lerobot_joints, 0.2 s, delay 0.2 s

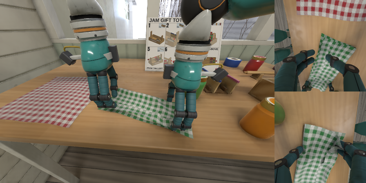R joints 82 44 -81 105 -96 79 79, 394 -82 18, -5 0 -100, -100 0 5, 91, tips 0 -55 146, 12 52 147, -12 54 147. L joints 84 52 -81 113 -94 74 78, 393 99 54, -1 -9 -100, 100 0 -1, 28, tips 0 23 145, 12 -22 146, -12 -23 147. Torso joints 485. Base. Head 5 35. Camera 196 8 219, 82 7 -57, 9 -100 0
{"right_j1.pos": 82.2, "right_j2.pos": 43.9, "right_j3.pos": -81.5, "right_j4.pos": 105.4, "right_j5.pos": -96.3, "right_j6.pos": 79.0, "right_j7.pos": 78.7, "right_grip.pos": 72, "right_thumb_x.pos": 0.0, "right_thumb_y.pos": -55.5, "right_thumb_z.pos": 145.7, "right_index_x.pos": 11.5, "right_index_y.pos": 51.8, "right_index_z.pos": 146.6, "right_middle_x.pos": -11.5, "right_middle_y.pos": 54.2, "right_middle_z.pos": 147.0, "left_j1.pos": 84.5, "left_j2.pos": 52.4, "left_j3.pos": -80.7, "left_j4.pos": 112.5, "left_j5.pos": -93.7, "left_j6.pos": 74.2, "left_j7.pos": 77.6, "left_grip.pos": 22, "left_thumb_x.pos": 0.0, "left_thumb_y.pos": 22.6, "left_thumb_z.pos": 145.1, "left_index_x.pos": 11.5, "left_index_y.pos": -22.0, "left_index_z.pos": 146.3, "left_middle_x.pos": -11.5, "left_middle_y.pos": -22.6, "left_middle_z.pos": 146.6, "t1.pos": 485.5, "forward.pos": 0.0, "left.pos": 0.0, "turn_left.pos": 0.0, "pan.pos": 5.1, "tilt.pos": 35.1}

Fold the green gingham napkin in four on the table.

{"right_j1.pos": 82.2, "right_j2.pos": 43.9, "right_j3.pos": -81.5, "right_j4.pos": 105.3, "right_j5.pos": -96.2, "right_j6.pos": 79.0, "right_j7.pos": 78.6, "right_grip.pos": 72, "right_thumb_x.pos": 0.0, "right_thumb_y.pos": -54.7, "right_thumb_z.pos": 145.9, "right_index_x.pos": 11.5, "right_index_y.pos": 51.5, "right_index_z.pos": 146.7, "right_middle_x.pos": -11.5, "right_middle_y.pos": 54.3, "right_middle_z.pos": 147.0, "left_j1.pos": 84.3, "left_j2.pos": 46.1, "left_j3.pos": -79.6, "left_j4.pos": 104.3, "left_j5.pos": -93.3, "left_j6.pos": 72.3, "left_j7.pos": 75.1, "left_grip.pos": 12, "left_thumb_x.pos": 0.0, "left_thumb_y.pos": 15.7, "left_thumb_z.pos": 145.7, "left_index_x.pos": 11.5, "left_index_y.pos": -15.3, "left_index_z.pos": 146.3, "left_middle_x.pos": -11.5, "left_middle_y.pos": -14.9, "left_middle_z.pos": 146.5, "t1.pos": 485.4, "forward.pos": 0.0, "left.pos": 0.0, "turn_left.pos": 0.0, "pan.pos": 5.1, "tilt.pos": 35.1}
